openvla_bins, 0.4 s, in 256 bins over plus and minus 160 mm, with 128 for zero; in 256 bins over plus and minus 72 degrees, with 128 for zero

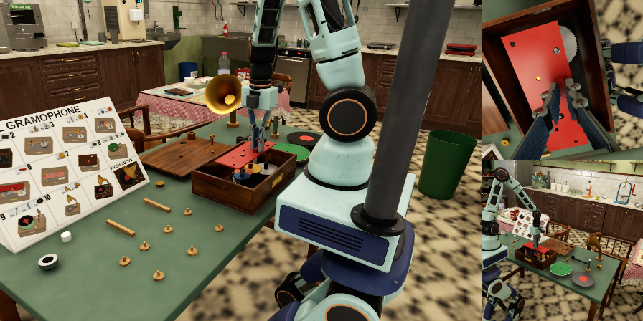R 52 -51 1022, -2 91 42, 85 24 -48, 11. Base. Camera 530, 3 -91 -42

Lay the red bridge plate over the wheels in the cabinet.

128 131 130 128 128 128 0 128 128 128
